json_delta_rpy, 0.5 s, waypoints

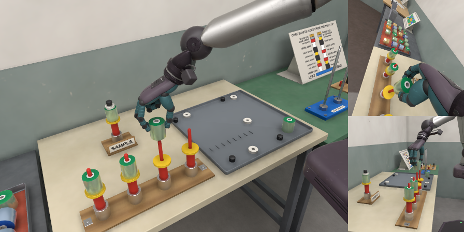R 265 547 243, 0 0 -100, 18 98 0, 36, tips 15 21 124, 24 71 125, 6 72 125, -10 43 56, -22 42 51. Base. Camera -308 597 628, 83 -14 -53, -21 -97 -7

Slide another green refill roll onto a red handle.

{"arm": {"position": {"x": -0.8, "y": -0.8, "z": -12.3}, "rotation": {"roll": -0.1, "pitch": 0.5, "yaw": 0.0}, "grip": 0.22, "thumb": {"thumb_x": 1.9, "thumb_y": 24.6, "thumb_z": -6.9}, "index": {"index_x": -1.6, "index_y": -11.6, "index_z": -2.6}, "middle": {"middle_x": -0.5, "middle_y": -12.4, "middle_z": -4.5}, "ring": {"ring_x": -0.3, "ring_y": -0.5, "ring_z": 0.1}, "little": {"little_x": 0.7, "little_y": -0.8, "little_z": 0.7}}}
